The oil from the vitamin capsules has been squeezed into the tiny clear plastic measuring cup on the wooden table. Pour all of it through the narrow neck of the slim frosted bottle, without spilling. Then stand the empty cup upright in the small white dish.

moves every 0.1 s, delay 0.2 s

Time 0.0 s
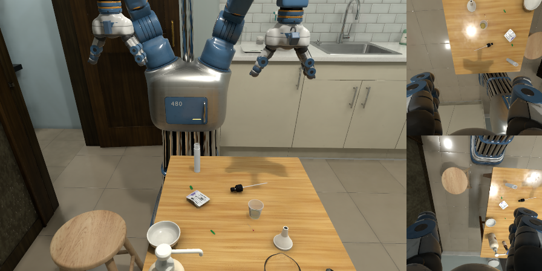C529 R438544446499600501600501498115t500428616i515570617m485570617e424467518 L553549428500600500400500503114t500572616i515429617m485429617e546478503

hold
R500502500 L500502500
R500508500e500508500 L500508500e500508500
R500516501e500517501 L500516501e500516500
R500522501e500521500 L500522501e500521500
R500524500e500521499 L500524500e500521499
R500523500e500520499 L500523500e500521499
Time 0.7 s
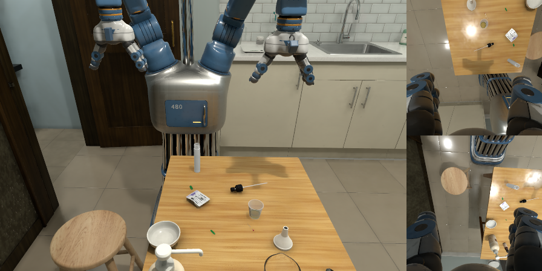C529 R438551446499600501600501498115t500428616i515570617m485570617e424473518 L553556429500600500400500503114t500572616i515429617m485429617e546484503

R500520501e500520500 L500520500e500520500
R500519501e500520501 L500519501e500520501
R500518501e500520501 L500518501e500520501
R500519500e500520500 L500519501e500520500
R500519500e500520500 L500519500e500520500
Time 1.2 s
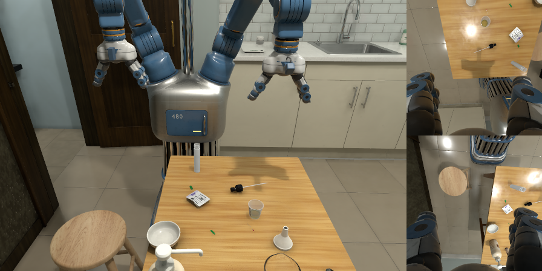C529 R438562446499600501600501498115t500428616i515570617m485570617e424482518 L553567429500600500400500503114t500572616i515429617m485429617e546493503

R500515500e500519501 L500514500e500519501
Re500512502 L500506501e500512501
R500501501
hold
L500501500
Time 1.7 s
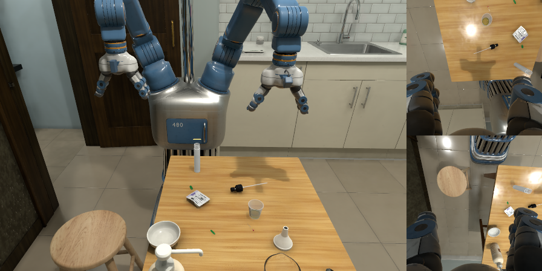C529 R438569446499600501600501498115t500428616i515570617m485570617e424492518 L553574429500600500400500503114t500572616i515429617m485429617e546503503

hold
hold
R498499501 L500501500
R497499501 L499502499499501500500t500499500i500502500m500502500
R494500502 L499505497498501501500t500498501i500502501m500502501
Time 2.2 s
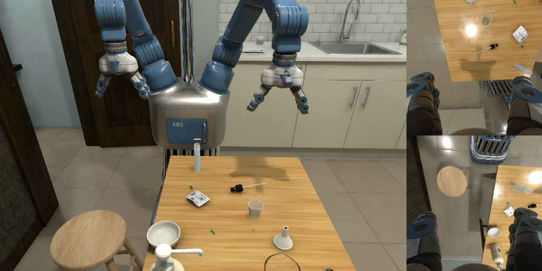C529 R438569446499600501600501498115t500428616i515570617m485570617e424491518 L553574428500600500400500503114t500572616i515429617m485429617e546503503

R491501503 L498507496497502501500t500499500i500501500m500501500
R488500504 L497510495495503501500t500498500i500501500m500501500
R485500504 L497512494494503501500t500493503i500505502m500505502
R482500504 L497515494494503502500t500498500i500503500m500503500
R481500505 L497517493493504502500t500496501i500503501m500503501
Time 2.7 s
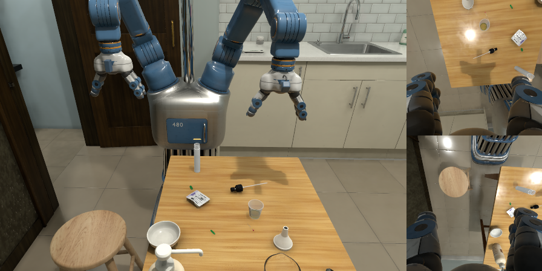C529 R433569448499600501600501498115t500428616i515570617m485570617e423491520 L552578426498600494400499507114t500570616i515432618m485432618e546503503

R480500506 L496519491492505502500t500502499i500498499m500498499
R478499506 L495520490492505502500t500498499i500502499m500502499
R476499506 L495522489492505502500
R474501507 L495523489491505502500t500496499i500504499m500504499
R472500508 L495524489490505503500i500503499m500503499
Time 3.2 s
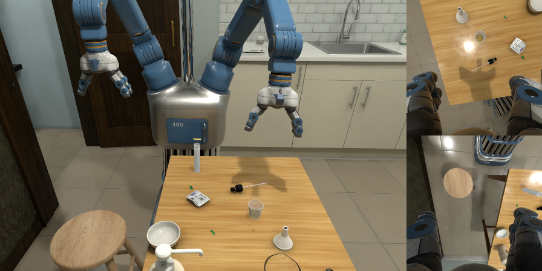C529 R421569450499600500600501498115t500428616i515570617m485570617e418491523 L550589421494598481401497515109t500566617i515435618m485435618e548505502

R472499509 L494524488490506503500t500495499i500505499m500505499
R472499508 L495524488490506502500
R473499507 L495524488491506502500t500494500i500505500m500505500
R474500507 L495523489491505503500t500495500i500506500m500506500
R474501507 L496523490490505503500t500495500i500506500m500506500
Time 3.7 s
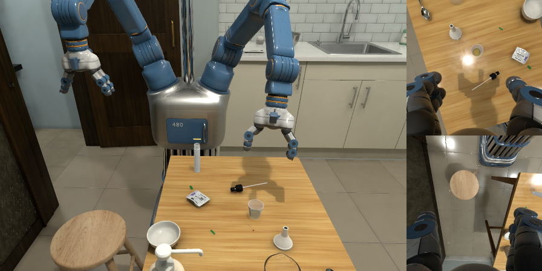C529 R406569454499600501600501498115t500428616i515570617m485570617e413490526 L547603414487593465404497527096t500560616i515441617m485441617e552510499

R474500507 L496522490490505502500t500495500i500506500m500506500
R475499506 L495521491491505502500t500495500i500506500m500506500
R477499505 L495519491492505503500t500495500i500506500m500506500
R479499505 L496518491493505502500t500495500i500506500m500506500
R481500505 L496517491493504502500t500495500i500505500m500505500
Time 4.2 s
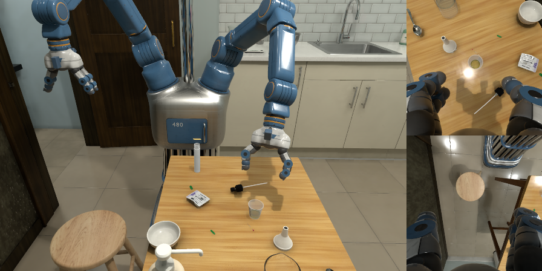C529 R392570457499600501600501498115t500428616i515570617m485570617e409491528 L544615408479585451407498537082t500554616i515449617m485449617e559519495

R484500505 L496516492494503502500t500495500i500505500m500505500
R487500505 L498513494495503501500t500498500i500502500m500502500
R489499504 L498509496496503501500t500492500i500506500m500506500
R492499503 L498506497497502501500t500497500i500502500m500502500
R495500502 L498504499498501501500t500494500i500505500m500505500
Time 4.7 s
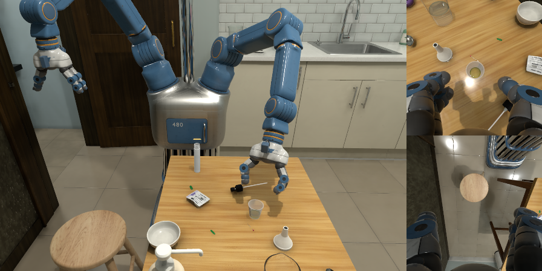C529 R382570460499600501600501498115t500428616i515570617m485570617e407492529 L543624403473578444410500543071t500548616i515455617m485455617e566530492

R497500501 Lt500501500i500500501m500500501
L500500500t500501500i500499500m500499500
L500500500
Li500499500m500499500
hold
L499501500
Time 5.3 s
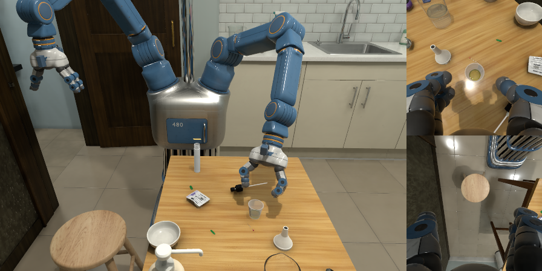C529 R380569460499600501600501498115t500428616i515570617m485570617e406492529 L542626402471577442411500545066t500545616i515456617m485456617e569534492

L498503499t500499500i500502500m500502500
L498505497t500498500
L498508495t500499500i500501500m500501500
L497510494t500499500i500501500m500501500
L496512494t500497500i500503500m500503500
L496512493
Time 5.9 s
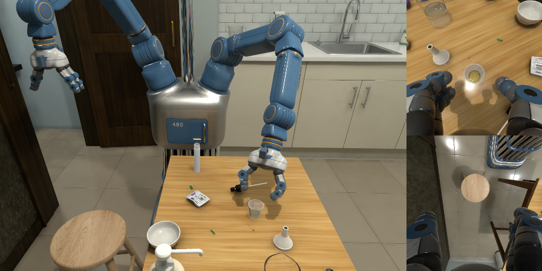C529 R380569460499600501600501498115t500428616i515570617m485570617e406492529 L541628401471577442411500545064t500544616i515457617m485457617e568536491

L497513493i500502500m500502500
L497512494t500499500
L497510495t500499500i500501500m500501500
L498507496t500497500i500503500m500503500
L499504497t500499500i500501500m500501500
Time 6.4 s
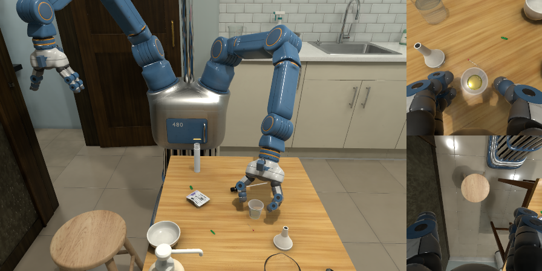C529 R380569460499600501600501498115t500428616i515570617m485570617e406492529 L539635397471577443411500545059t500541616i515460617m485460617e566543487

L499502498t500497500i500502500m500502500
Lt500499500
L500500501t500498500i500502500m500502500
Lt500498500
Lt500495500i500505500m500505500
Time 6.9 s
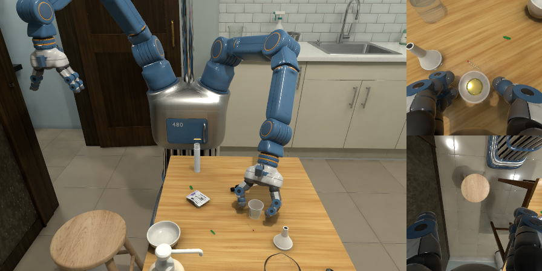C529 R380569460499600501600501498115t500428616i515570617m485570617e406492529 L539638395471577442411500545055t500539616i515461618m485461618e565546485

Lt500495500i500505500m500505500
Lt500495500i500505500m500505500
Lt500495500i500505500m500505500
Lt500495500i500505500m500505500
Lt500495500i500505500m500505500
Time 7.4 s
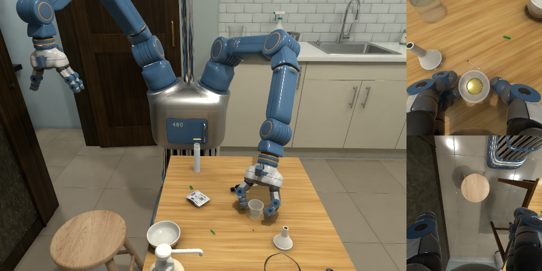C529 R380569460499600501600501498115t500428616i515570617m485570617e406492529 L539638395471577442411500545046t500534616i515466618m485466618e565546485

Lt500495500i500505500m500505500
Lt500495500i500506500m500506500
Li500503500m500506500
Lt500500499i500500499m500506500
Lt500498499i500503499m500501499
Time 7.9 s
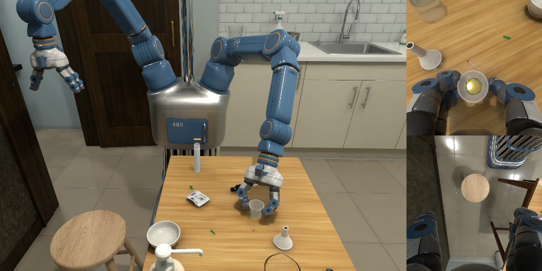C529 R380569460499600501600501498115t500428616i515570617m485570617e406492529 L539638395471577442411500545034t500528616i515471618m485472618e565546485

Lt500495498i500505498m500502498
Lt500496499i500504499m500501499
hold
hold
L500498500m500502499
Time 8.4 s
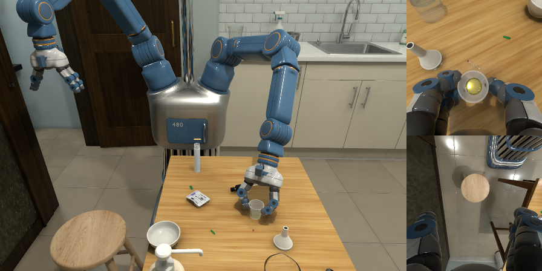C529 R380569460499600501600501498115t500428616i515570617m485570617e406492529 L539638395471577442411500545032t500528616i516472617m485474617e565546485

L500496500
L500494501
L500491502
L500489502
L500487502
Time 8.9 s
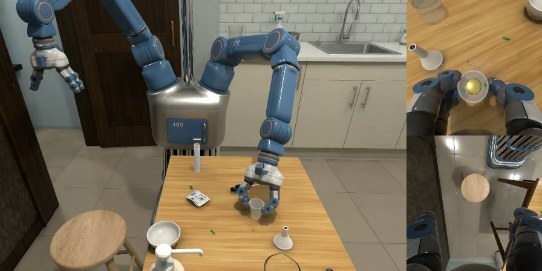C529 R380569460499600501600501498115t500428616i515570617m485570617e406492529 L539636396471577442411500545032t500528616i516472617m485474617e565545486

L499486503
L499484503500501500500
L498483505500504500500
L498483506500508500500
L498484508500509500500
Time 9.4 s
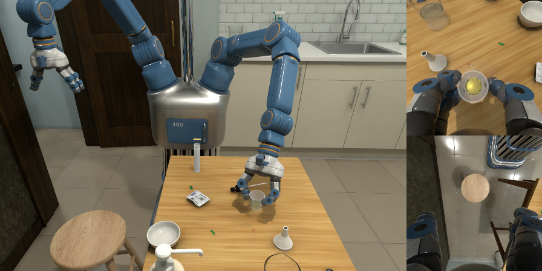C529 R380569460499600501600501498115t500428616i515570617m485570617e406492529 L539629397471577443411500545032t500528616i516472617m485474617e565539488

L498483510500510500500
L496483512500510500500
L497484514500510500500t500496499i499503499
L496485516500511500500
L495486517500512500500
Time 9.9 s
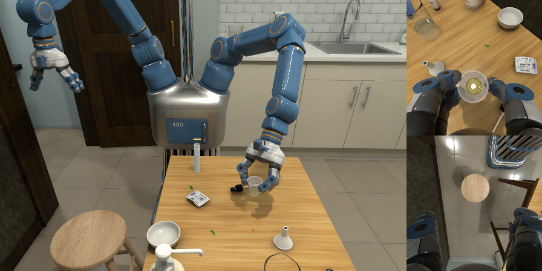C529 R380569460499600501600501498115t500428616i515570617m485570617e406492529 L537620401462577448420500559032t500528616i516472617m485474617e570534493

L494489519500512501500m500503499
L494490521500512501500e514499512
L492491523500512500500i499504499e512498511
L491492523500512500500m501503499
L490493523500512500500
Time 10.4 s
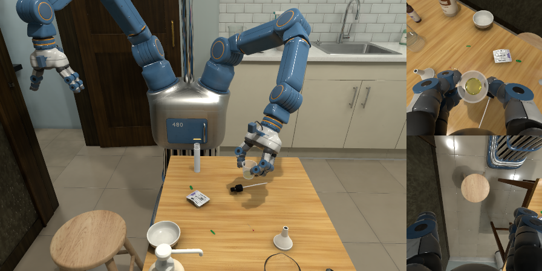C529 R380569460499600501600501498115t500428616i515570617m485570617e406492529 L534613411451576458435500576031t500527616i515472618m485474617e576531499

L490495524501513500500
L489497524501513500500
L488498524500512500500
L488498523500511500500
L488499522500511498500
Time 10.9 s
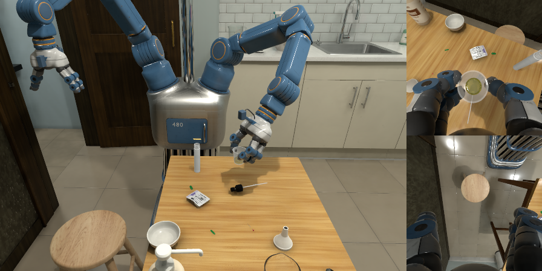C529 R380569460499600501600501498115t500428616i515570617m485570617e406492529 L528610424443577471454500589031t500527616i515472618m485474617e580529504

L487500520499511494500
L486500519499511491500
L485500518499511491500
L486501517500510491500
L486500514500509491500
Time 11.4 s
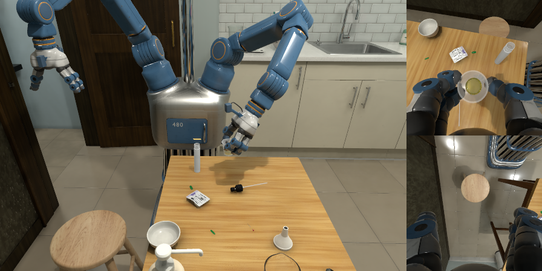C529 R380569460499600501600501498115t500428616i515570617m485570617e406492529 L521610435445581482475504597031t500527616i515472618m485474617e578524506

L486500512500508492500
L487500511500508493500
L488500510500507493500
L489500508501506493500
L490501506501505494500
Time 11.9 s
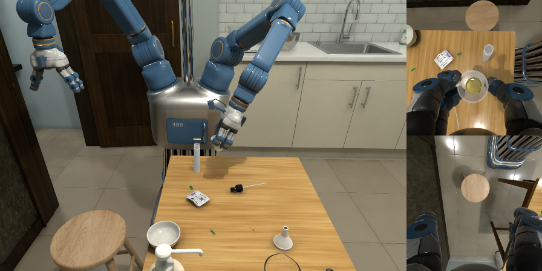C529 R380569460499600501600501498115t500428616i515570617m485570617e406492529 L513610443455589490493507599031t500527616i515472618m485474617e569517503

L492500504500504496500
L494500504501503497500
L496500503501502498500
L497500501500502498500
L499500501
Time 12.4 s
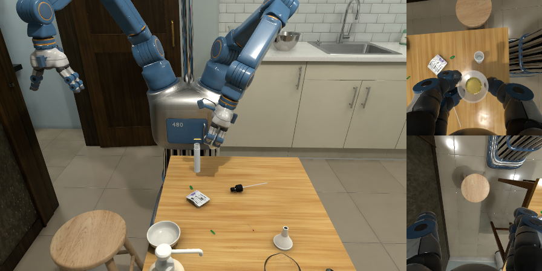C529 R380569460499600501600501498115t500428616i515570617m485570617e406492529 L508610446464593495502506600031t500527616i515472618m485474617e563514501

hold
hold
hold
hold
L500499501500500499500
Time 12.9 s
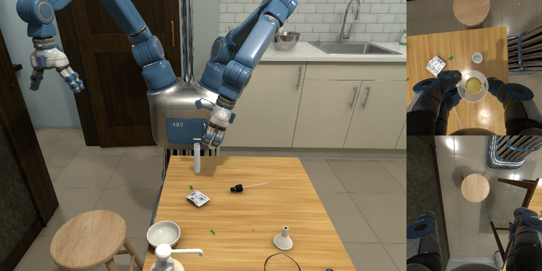C529 R380569460499600501600501498115t500428616i515570617m485570617e406492529 L507610446465594496504506600031t500527616i515472618m485474617e562514501

L499500501499500498500
L498500501499500497500
L499500501499500495500
L499500501499500494500
L498500500499500494500
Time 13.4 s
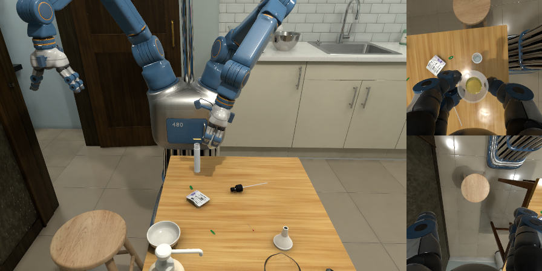C529 R380569460499600501600501498115t500428616i515570617m485570617e406492529 L506610446468595495504507600031t500527616i515472618m485474617e560513500

L497501500499500494500
L497501501498500493500
L497501502498500492500
L497501502498500492500
L497501501498500492500
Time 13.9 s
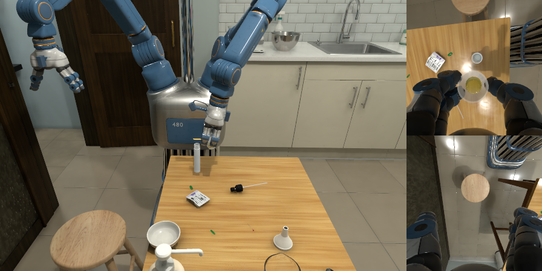C529 R380569460499600501600501498115t500428616i515570617m485570617e406492529 L505611446479598493505508600031t500527616i515472618m485474617e553509499

L496501501498500491500
L496501501498500491500e484498497
L496501501498500492500
L497501501498500493500
L497501501499500493500
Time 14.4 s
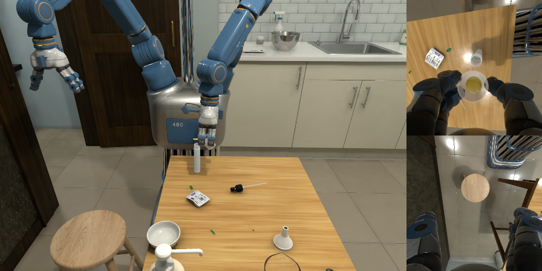C529 R380569460499600501600501498115t500428616i515570617m485570617e406492529 L503612447495599490507511599031t500527616i515472618m485474617e543507498

L497500501499500493500
L497500501498500493500
L497500501498500494500
L498501501499500495500
L499501501499500496500
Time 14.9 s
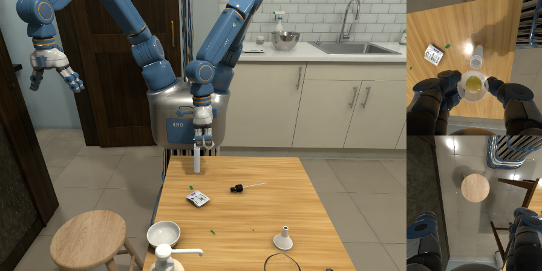C529 R380569460499600501600501498115t500428616i515570617m485570617e406492529 L502612447509599487508512599031t500527616i515472618m485474617e535506497

L499501501
L499500501500500499500
L499500500500500499500
hold
Li500503499m500502499
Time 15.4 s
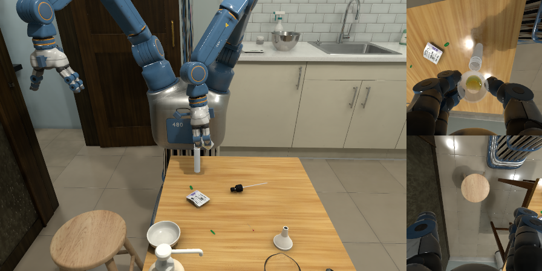C529 R380569460499600501600501498115t500428616i515570617m485570617e406492529 L501612447515598486509513599031t500527616i515472618m485474617e532506497

hold
hold
hold
hold
hold
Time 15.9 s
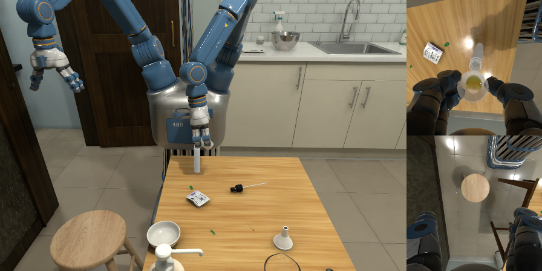C529 R380569460499600501600501498115t500428616i515570617m485570617e406492529 L501613447515598486509513599031t500527616i516472618m485474617e531506496

hold
hold
hold
L500499501500500499500
L500499501500500498500
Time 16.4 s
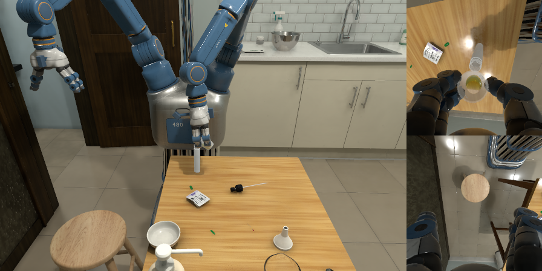C529 R380569460499600501600501498115t500428616i515570617m485570617e406492529 L501613447515598486509513599031t500527616i516472618m485474617e531506496

L500499500499500497500
L499499500499500497500
L499499501499500497500
L500500501499500497500
L500500501500500496500
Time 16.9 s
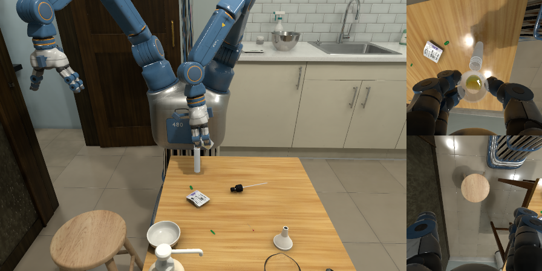C529 R380569460499600501600501498115t500428616i515570617m485570617e406492529 L501612447519597485510514599031t500527616i516472618m485474617e529506496

L499500500500500496500
L499499500499500497500
L500499500499500497500
L500499501499500497500
L500499501499500497500
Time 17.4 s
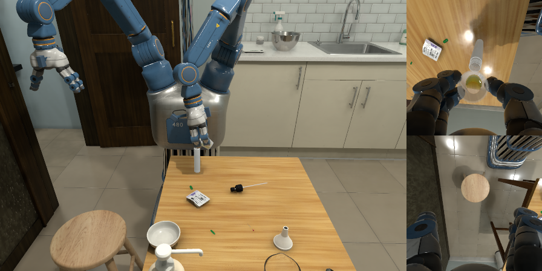C529 R380569460499600501600501498115t500428616i515570617m485570617e406492529 L500612447525595484510514598031t500527616i516472618m485474617e526506496

L500500500499500497500
L499500500499500497500
L499499501500500497500
L499499501500500498500
L500500500499500498500
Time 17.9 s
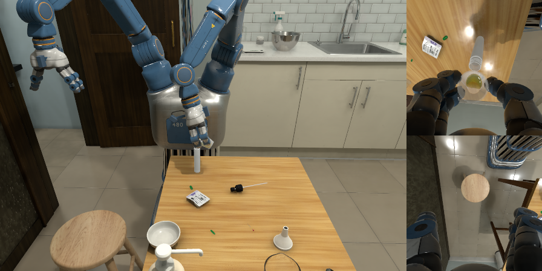C529 R380569460499600501600501498115t500428616i515570617m485570617e406492529 L500612447531594482511515598031t500527616i516472618m485474617e523507496

L500500500499500497500
hold
L499499500500500498500
L500499500500500498500
L500500500499500498500
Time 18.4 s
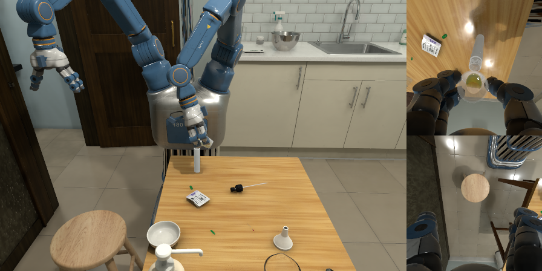C529 R380569460499600501600501498115t500428616i515570617m485570617e406492529 L500612448535592482512515598031t500527616i516472618m485474617e520507495

L500500501499500497500
hold
L499499500500500498500
L500499500499500498500
L499499500499500498500
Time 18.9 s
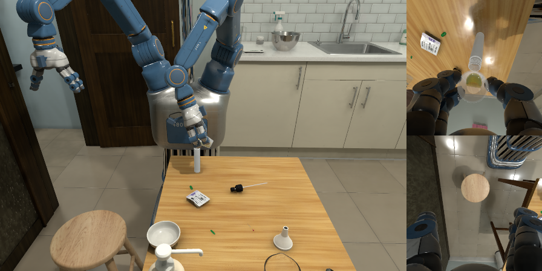C529 R380569460499600501600501498115t500428616i515570617m485570617e406492529 L500612448539590481513515598031t500527616i516472618m485474617e518508495

L499498501500500498500
L499499501500500498500
L499500500499500498500
L500500500499500498500
hold
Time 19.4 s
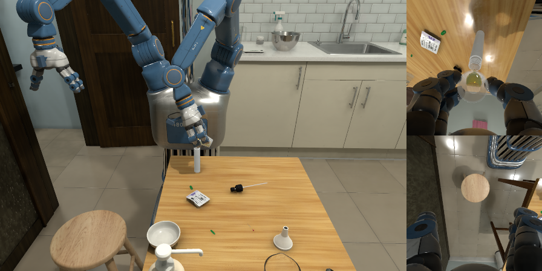C529 R380569460499600501600501498115t500428616i515570617m485570617e406492529 L499611448542589481513515598031t500527616i516472618m485474617e516508495

hold
hold
hold
Lt500496498i498503499m500502500
hold
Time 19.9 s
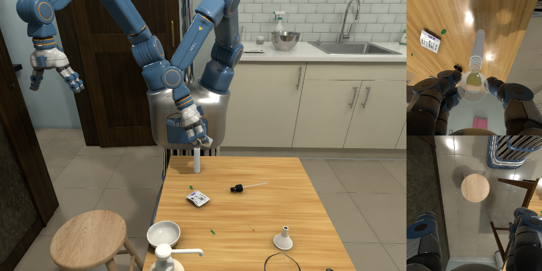C529 R380569460499600501600501498115t500428616i515570617m485570617e406492529 L499611448544588480513516598031t500527616i516472618m485474617e515508495

hold
hold
hold
hold
hold
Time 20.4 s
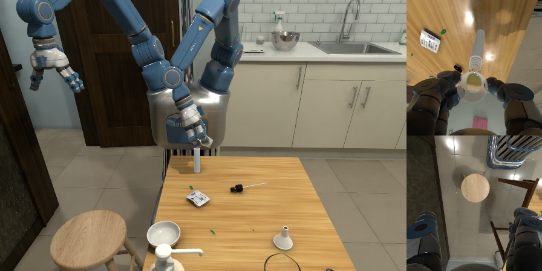C529 R380569460499600501600501498115t500428616i515570617m485570617e406492529 L499611448544588480513516598031t500527615i515472618m485473618e515508495

hold
hold
hold
hold
hold
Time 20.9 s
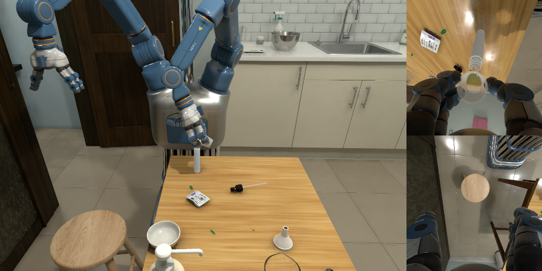C529 R380569460499600501600501498115t500428616i515570617m485570617e406492529 L499611448544588480513516598031t500527615i515472618m485473618e515508495

hold
hold
Lt500497499i500504499m501503499
hold
hold
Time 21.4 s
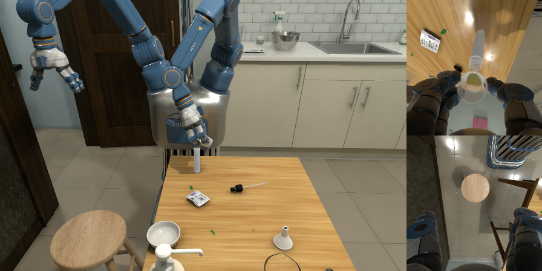C529 R380569460499600501600501498115t500428616i515570617m485570617e406492529 L499611448544588480513516598031t500527615i515472618m485473618e515508495

L500500501500500499500
L500500501500500498500
L500500500500500498500
L499499500499500498500
L499499501499500497500
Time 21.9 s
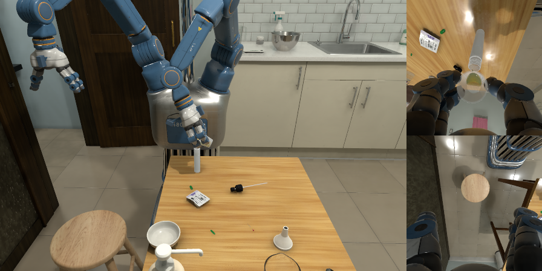C529 R380569460499600501600501498115t500428616i515570617m485570617e406492529 L499611448545587480514516598031t500527615i515472618m485473618e514508495

hold
L500499501500500498500
L500499501499500498500
L499500501499500498500
L499500500500500497500
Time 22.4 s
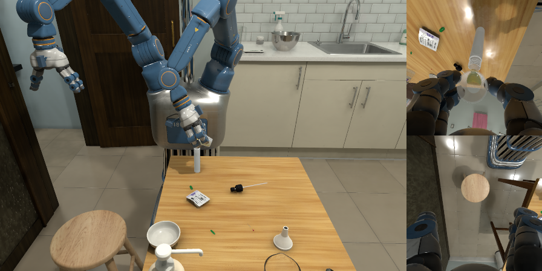C529 R380569460499600501600501498115t500428616i515570617m485570617e406492529 L499611448549585479514516598031t500527615i515472618m485473618e512509495

L500500500500500497500
L500500500499500498500
L499500500499500498500
L499499501499500498500
L500499501500500498500
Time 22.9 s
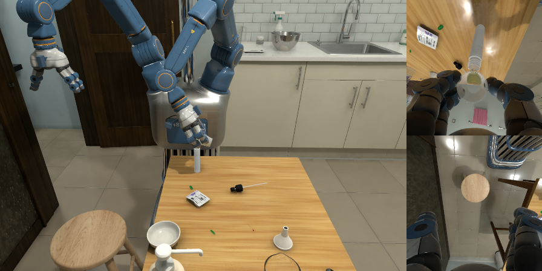C529 R380569460499600501600501498115t500428616i515570617m485570617e406492529 L499611448552582478515516598031t500527615i515472618m485473618e510510495

L500500500500500498500
L500500500499500498500
L500499501499500497500
L499499501
L499499500500500498500
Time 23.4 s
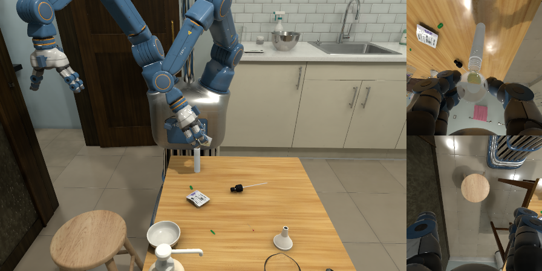C529 R380569460499600501600501498115t500428616i515570617m485570617e406492529 L498611448556580478515517597031t500527615i515472618m485473618e507511495

L500500500500500498500
L500500500499500498500
L499500500499500498500
L499500501500500497500
L500500501500500497500
